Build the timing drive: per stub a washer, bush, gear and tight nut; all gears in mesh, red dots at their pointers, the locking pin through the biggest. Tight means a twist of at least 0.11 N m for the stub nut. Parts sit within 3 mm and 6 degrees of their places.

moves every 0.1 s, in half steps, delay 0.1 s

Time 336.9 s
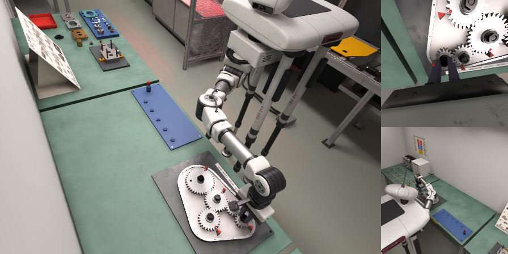C547 R571693331501600500453501588016e536648414

R500502498500630502500e500506502
R500502498500630502500
R500502498500632500500
R500502498500632500500
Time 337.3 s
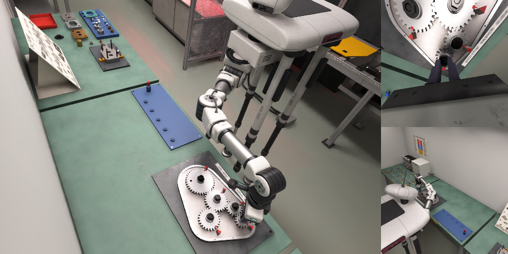C547 R571693331502600501549499587016e536648413

R500502498500630500500
R500500498500630502500
R500500498500632502500
R500500498500632500500
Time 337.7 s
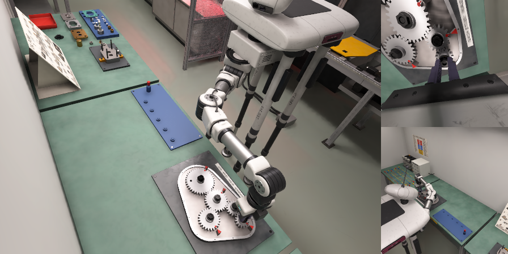C547 R571693332502600501596498528016e536648414

R500500498498630500500
R498500498500630502500
R498500498500632500500
R498500498500632500500
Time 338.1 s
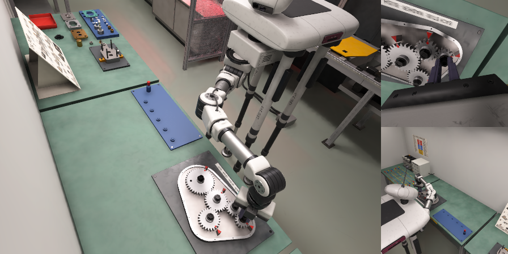C547 R572693332502600501575499433016e536646414

R498500498500630502500
R498500498500630502500
R498500498500632502500
R498500498500632500500
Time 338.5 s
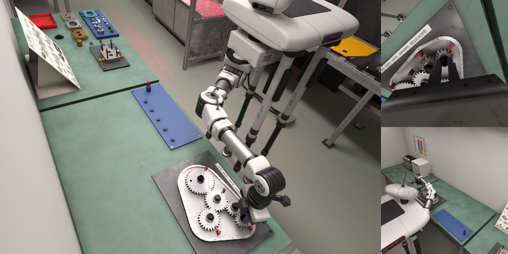C547 R572693331502600500495500400016e536645414

R498500498500632500500
R498500498500622502510
R498500498500582502508
hold
